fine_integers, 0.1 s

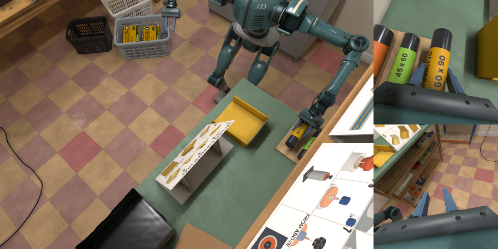R 308 -418 948, 70 38 -61, 47 -88 -1, 33. L 452 550 885, 57 -4 -82, -8 -100 0, 49. Base. Camera 1169 415 2038, -32 -29 -90, -60 80 -4
30843,-41804,94776,-25565,-6380,-12562,3348,45153,55031,88506,29750,-1190,9405,4931,0,0,0

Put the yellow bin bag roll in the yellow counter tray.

30833,-41825,94760,-25562,-6378,-12563,3348,45518,52577,93146,29968,550,9477,3971,0,9,-2
